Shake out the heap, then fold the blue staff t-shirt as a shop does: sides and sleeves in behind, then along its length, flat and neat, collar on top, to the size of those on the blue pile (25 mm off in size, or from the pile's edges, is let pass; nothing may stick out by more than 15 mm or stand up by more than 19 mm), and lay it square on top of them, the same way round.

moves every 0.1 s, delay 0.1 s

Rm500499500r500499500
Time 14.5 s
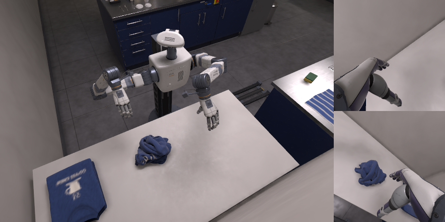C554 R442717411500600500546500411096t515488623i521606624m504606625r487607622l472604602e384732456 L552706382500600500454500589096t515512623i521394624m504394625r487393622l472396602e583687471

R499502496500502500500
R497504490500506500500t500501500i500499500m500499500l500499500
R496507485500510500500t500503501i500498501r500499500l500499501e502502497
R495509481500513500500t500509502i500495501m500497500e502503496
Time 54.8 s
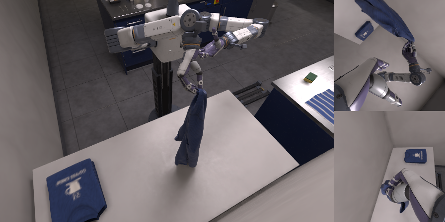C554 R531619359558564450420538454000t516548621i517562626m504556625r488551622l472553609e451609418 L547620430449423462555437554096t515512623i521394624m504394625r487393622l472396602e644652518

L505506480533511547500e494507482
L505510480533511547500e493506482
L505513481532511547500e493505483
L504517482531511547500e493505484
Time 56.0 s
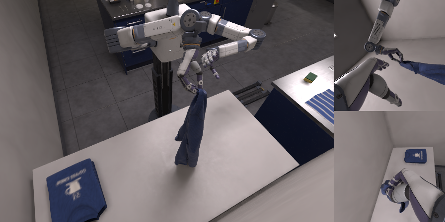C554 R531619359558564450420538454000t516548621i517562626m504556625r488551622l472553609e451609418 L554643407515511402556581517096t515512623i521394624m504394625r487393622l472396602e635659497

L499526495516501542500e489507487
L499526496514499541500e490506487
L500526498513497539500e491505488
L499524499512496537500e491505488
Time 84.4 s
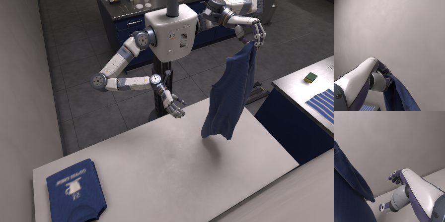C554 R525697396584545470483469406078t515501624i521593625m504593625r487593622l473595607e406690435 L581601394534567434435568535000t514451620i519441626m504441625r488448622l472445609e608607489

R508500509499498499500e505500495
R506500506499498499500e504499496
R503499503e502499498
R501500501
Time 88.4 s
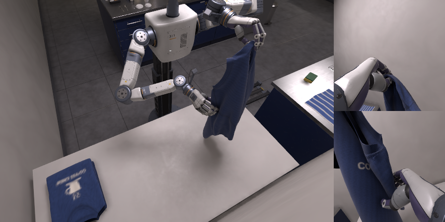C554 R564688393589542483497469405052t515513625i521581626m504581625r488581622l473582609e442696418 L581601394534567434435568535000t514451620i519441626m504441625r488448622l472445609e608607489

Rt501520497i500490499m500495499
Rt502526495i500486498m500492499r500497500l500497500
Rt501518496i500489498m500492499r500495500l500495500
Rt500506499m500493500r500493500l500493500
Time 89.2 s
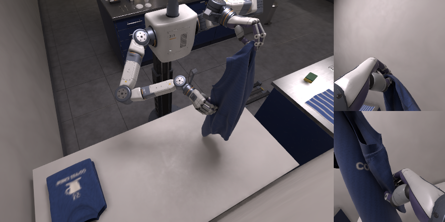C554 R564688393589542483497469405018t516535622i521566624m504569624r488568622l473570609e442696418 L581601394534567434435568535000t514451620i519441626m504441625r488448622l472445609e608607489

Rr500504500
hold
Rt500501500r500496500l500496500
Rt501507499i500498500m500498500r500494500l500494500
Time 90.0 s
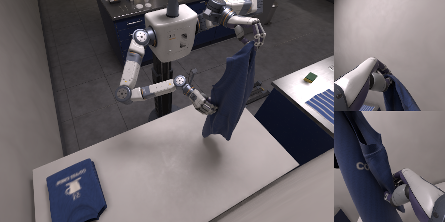C554 R564688393589542483497469405012t516538621i521564624m504567624r488566622l473568609e442696418 L581601394534567434435568535000t514451620i519441626m504441625r488448622l472445609e608607489

Rt502516494i500491498m500494499r500498500l500498500
Rt502515494i499490497m500493499r500497500l500497500
Rt502515493i499488496m500494499r500496500l500496500
Rt502516492i499486495m500494499r500496500l500496500
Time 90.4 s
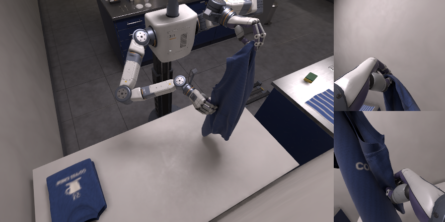C554 R564688393589542483497469405000t517549618i521561624m504561623r488564622l473566609e442696418 L581601394534567434435568535000t514451620i519441626m504441625r488448622l472445609e608607489

Ri500484495m500494499r500496500l500496500
Rt503517490i500483494m500494498
Rt503518490i499482494m500494498r500497500l500497500
Rt502519490m501494498
Ri498482493m501494498r500498500l500498500
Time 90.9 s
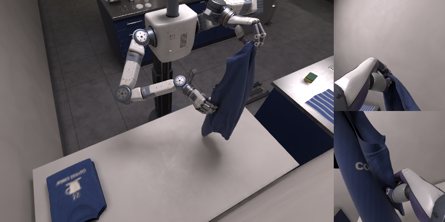C554 R564688393589542483497469405000t517550619i521560625m504557623r488558622l473560609e442696418 L581601394534567434435568535000t514451620i519441626m504441625r488448622l472445609e608607489

Rt503520489i499481493m501493498r500498500l500498500
Rt503520488i499480492m500492497r500498500l500498500
Rt503521488
Rr500498500l500498500
Ri501480492l500499500
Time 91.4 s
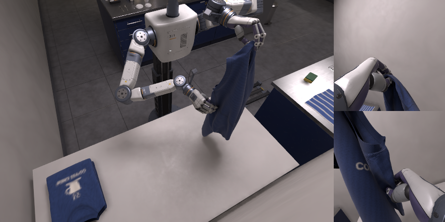C554 R564688393589542483497469405000t516550619i519560625m504557624r488555622l473557609e442696418 L581601394534567434435568535000t514451620i519441626m504441625r488448622l472445609e608607489

hold
hold
Rm501492497
Rt502521488
hold
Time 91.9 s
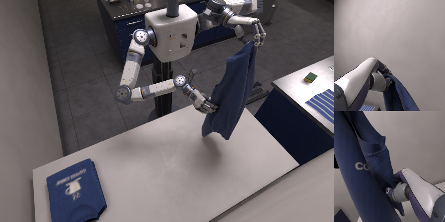C554 R564688393589542483497469405000t517550619i523560625m504557624r488554622l473556609e442696418 L581601394534567434435568535000t514451620i519441626m504441625r488448622l472445609e608607489

Ri497480491l500499500
Rt502522487
Ri498479491
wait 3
R493495497498500501500 L502500501500501500500
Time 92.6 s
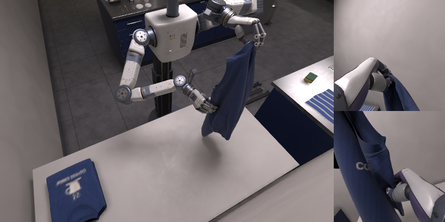C554 R564688393589542483497469405000t516550619i520560625m504557625r488554622l473555609e442696418 L581601394534567434435568535000t514451620i519441626m504441625r488448622l472445609e608607489

R486490493496500503500 L505501502500502499500
R480485490494500504500 L507501502501502499500
R478483489493501504500 L507501502501503499500
R477481488493501505500e478478498 L507502503500503498500
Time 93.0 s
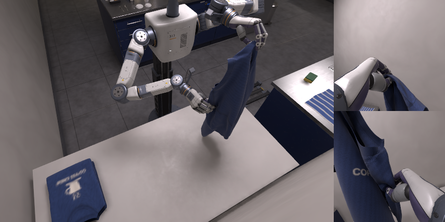C554 R559684389587545480498463407000t516550619i520560625m504557625r488554622l473555609e438693417 L583602394533567434436568537000t514451620i519441626m504441625r488448622l472445609e610608490

R476480486492501506500 L509502503500504498500
R475477486492501506500 L510502503500504498500
R475475486491501506500 L511501503501504499500
R475473486490501506500 L510501504501504498500
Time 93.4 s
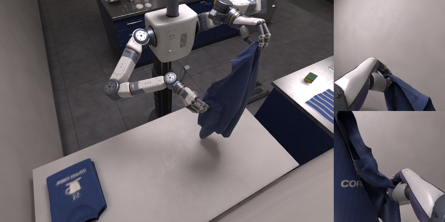C554 R549675384583549474500453412000t516550619i520560625m504557625r488554622l473555609e429684417 L586603395532566432441570540000t514451620i519441626m504441625r488448622l472445609e615609493

R476471486490501507500 L511502504500505498500
R478470487490500507500e482474503 L511503504500505498500
R481468487490501507500m500491496e484474502 L512502504500505498500
R484467488490501507500 L513501504501505498500
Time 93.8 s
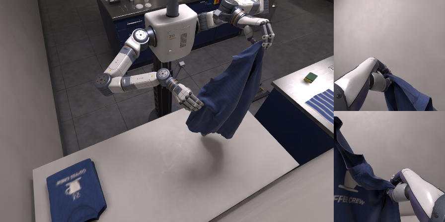C554 R539664377578552466504441419000t516551619i520560625m504557625r488554622l473555609e421675418 L590604397529566431445571544000t514451620i519441626m504441625r488448622l472445609e621612497

R486466489491502508500 L513502504501505498500e512504514
R488465490493502508500 L513502504500504498500
R489463490495502508500 L513502504500504498500
R490462490495502508500r500499500 L513502504500504498500
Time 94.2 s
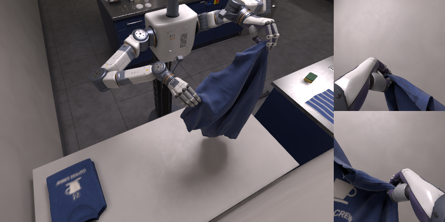C554 R534652373573555459508434426000t516551619i520560625m503556625r488554622l473555609e417666418 L595604398527566430450572548000t514451620i519441626m504441625r488448622l472445609e625614502

R491462489495503508500 L512502504500504498500
R493462490495503508500e505478495 L512502504500504498500
R494462490495502508500 L512502504500504498500
R495462491495502508500 L512501504500504499500
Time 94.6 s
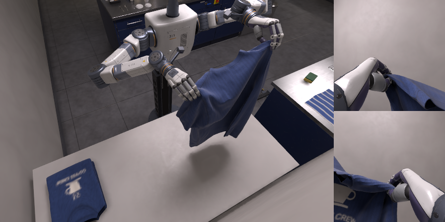C554 R530635368564560452514429431000t516551619i520560625m503556625r488553622l473555609e419658416 L600605400525565428455573551000t514451620i519441626m504441625r488448622l472445609e630617507

R496463491495502507500 L512501504500504499500
R498464492496503507500 L511501504500503499500
R499466493496502506500 L510502504500503498500
R500468494496502506500 L509501503500503498500
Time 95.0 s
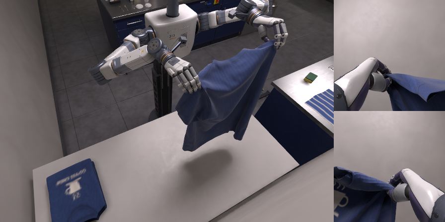C554 R529620364556563446519427435000t516551619i520560625m503557625r488553622l473555609e423650414 L605606402522565427459574553000t514451620i519441626m504441625r488448622l472445609e634620511

R500471494496502505500e511480497 L509501503500503499500
R501473495497502504500e512481497 L508501503500502499500
R501477496497501504500 L507501503500502499500
R501486498
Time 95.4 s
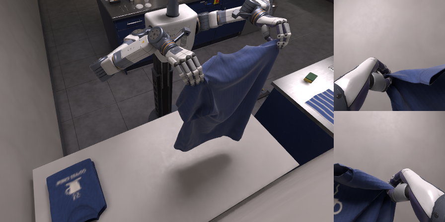C554 R529609362550564442523425438000t516551619i520560625m503557625r488553622l473555609e428643412 L608606403521564426462575555000t514451620i519441626m504441625r488448622l472445609e636622515

hold
R500499500
hold
hold
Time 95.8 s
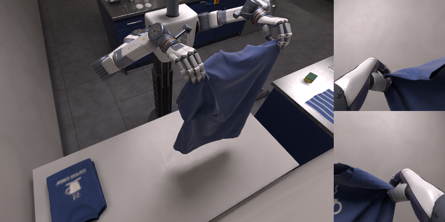C554 R529607361549564441524425439000t516551619i520560625m503557625r488553622l473555609e430641412 L609607403520564426463575555000t514451620i519441626m504441625r488448622l472445609e637623516

hold
hold
hold
hold
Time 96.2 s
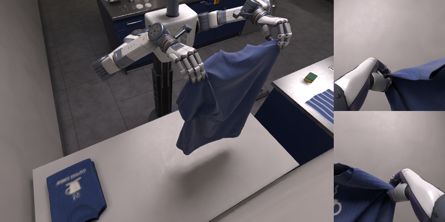C554 R529607361549564441524425439000t516551619i520560625m503557625r488553622l473555609e430641412 L609607403520564426463575555000t514451620i519441626m504441625r488448622l472445609e637623516

hold
hold
hold
hold
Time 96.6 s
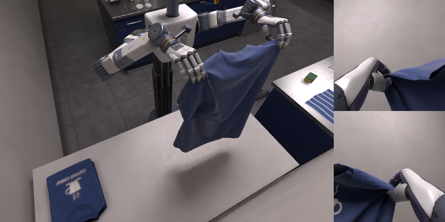C554 R529607361549564441524425439000t516551619i520560625m503557625r488553622l473555609e430641412 L609607403520564426463575555000t514451620i519441626m504441625r488448622l472445609e637623516

hold
hold
hold
hold
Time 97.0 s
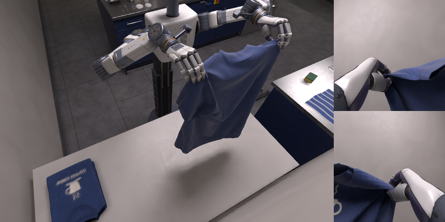C554 R529607361549564441524425439000t516551619i520560625m503557625r488553622l473555609e430641412 L609607403520564426463575555000t514451620i519441626m504441625r488448622l472445609e637623516

hold
hold
hold
hold
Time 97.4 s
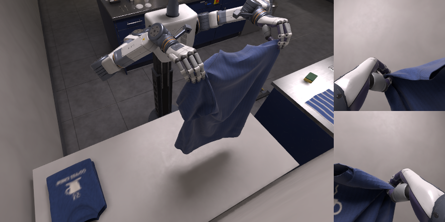C554 R529607361549564441524425439000t516551619i520560625m503557625r488553622l473555609e430641412 L609607403520564426463575555000t514451620i519441626m504441625r488448622l472445609e637623516

hold
hold
R497476499 L502476501e494487501
R497464495 L506464499
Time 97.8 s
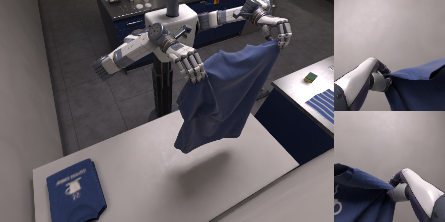C554 R529606361549564441524425439000t516551619i520560625m503556625r488553622l473555609e430641412 L609606403520564426463575555000t514451620i519441626m504441625r488448622l472445609e637623516

R505513482 L512513486
R511570474e493533497 L514570476e511533492
R501527497e491511502 L502527497e506510503
R487454524e498474506 L487453524e494475513
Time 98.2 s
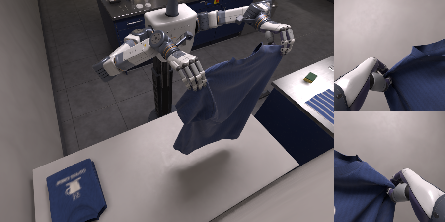C554 R531614355549564441524425438000t516551619i520560625m503556625r488553622l473555609e431644411 L613615398521565427463575555000t514451620i519441626m504441625r488448622l472445609e637625514

R493477514e500489502 L493476514e498490505
R507547488e500525496 L506548488e506525490
R505526490e501512498 L506526490e503513494
R496463508e503478503 L495463508e493478507
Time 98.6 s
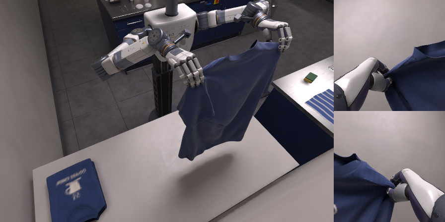C554 R529613358549564440524424439000t516551619i520560625m503556625r488553622l473555609e430643411 L611613401521564426463575555000t514451620i519441626m504441625r488448622l473446609e637625515

R494472512e499484503 L493471512
R497526507e493514501 L497526507
R498531504e492516501 L499532505
R498505502 L499506502
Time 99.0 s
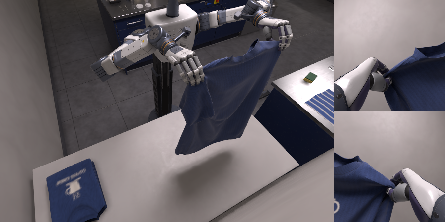C554 R528610360549564441524425439000t516551619i520560625m503557625r488552622l473555609e429642412 L610610403521564426463575555000t514451620i519441626m504441625r488448622l473446609e637623517

R500493499 L500493499501500500500
L501497499
hold
hold
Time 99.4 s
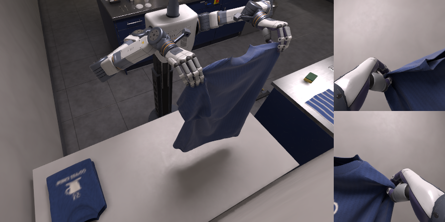C554 R528610360549564441524425439000t516551619i520560625m503557625r488552622l473555609e428642413 L610610403520565427463574556000t514451620i519441626m504441625r488448622l473446609e637623518

hold
hold
R501501498
hold
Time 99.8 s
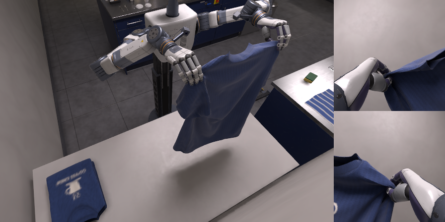C554 R528609361549564441524425439000t516551619i520560625m503557625r488552622l473555609e428642413 L610609404521565426463575555000t514451620i519441626m504441625r488448622l473446609e637623518

hold
L500499501
L500499500
hold
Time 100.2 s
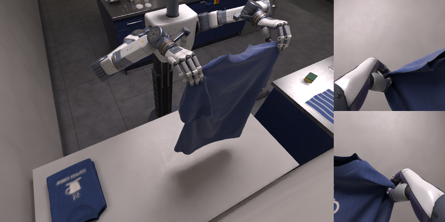C554 R528609361549564441524425439000t516551619i520560625m503557625r488552622l473555609e428642413 L610609404521565427463575555000t514451620i519441626m504441625r488448622l473446609e637623518

hold
hold
hold
hold
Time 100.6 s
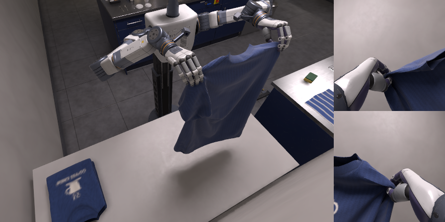C554 R528609360549564441524425439000t516551619i520560625m503557625r488552622l473555609e428642413 L610609403521565427463575555000t514451620i519441626m504441625r488448622l473446609e637623517

hold
hold
hold
L500500500
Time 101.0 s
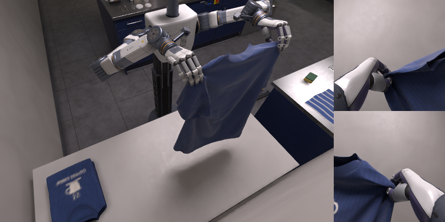C554 R528609361549564441524425439000t516551619i520560625m503557625r488552622l473555609e428642413 L610609403521565427463575555000t514451620i519441626m504441625r488448622l473446609e637623517

hold
hold
hold
hold
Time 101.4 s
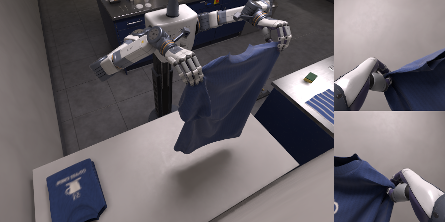C554 R528609361549564441524425439000t516551619i520560625m503556625r488552622l473555609e428642413 L610609403521565427463575555000t514451620i519441626m504441625r488448622l473446609e637623517

hold
hold
hold
hold
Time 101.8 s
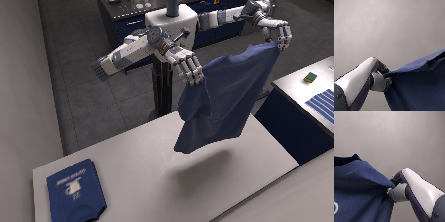C554 R528609361549564441524425439000t516551619i520560625m503556625r488552622l473555609e428642413 L610609403521565427463575555000t514451620i519441626m504441625r488448622l473446609e637623517

hold
hold
hold
hold
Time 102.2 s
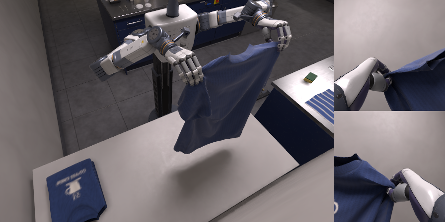C554 R528609361549564441524425439000t516551619i520560625m503556625r488552622l473555609e428642413 L610609403521565427463575555000t514451620i519441626m504441625r488448622l473446609e637623517

hold
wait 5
B500502500
B500511500
B500526500
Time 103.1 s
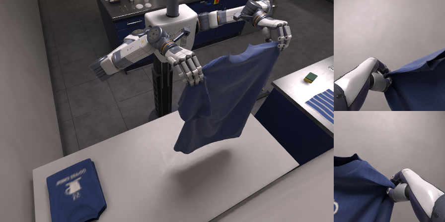C554 R528609361549564441524425439000t516551619i520560625m503557625r488552622l473555609e428642413 L610609403521565427463575555000t514451620i519441626m504441625r488448622l473446609e638623517

B501539500
R509498505500500501500 B501545500
B500541501
B501529501
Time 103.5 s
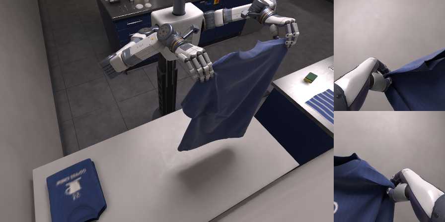C554 R540609367549564441524425438000t516551619i520560625m503557625r488552622l473555609e441642419 L622609410521565427463575556000t514451620i519441626m504441625r488448622l473446609e651623524

L493499498 B501511499
B499500493
B500497482
B501498471
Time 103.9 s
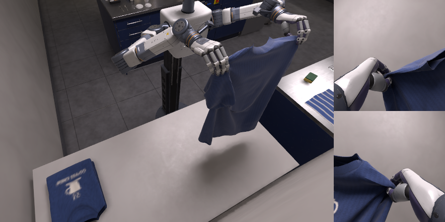C554 R549609372548564441524425438000t516551619i520560625m503557625r488552622l473555609e448642423 L632610414520565426463575556000t514451620i519441626m504441625r488448622l473446609e658623527

B500499460
B499501451
B500501442
B500501435
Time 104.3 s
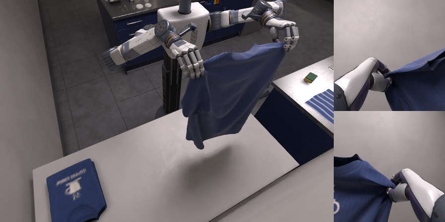C554 R527609369542564436517425436000t516551619i520560625m503557625r488552622l473555609e434642433 L614609401511565425470575560000t514451620i519441626m504441625r488448622l473446609e654623511

B500500429
B500500425
B500500422
B500500423
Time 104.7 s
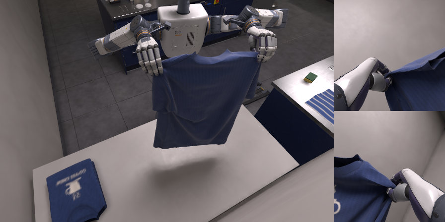C554 R490609372527564428502425434000t516551619i520560625m503556625r488552622l473555609e413642454 L581609385495565424484574565000t514451620i519442626m504441625r488448622l473446609e645623484

B500500425
B500500429
B500500433
B500500438
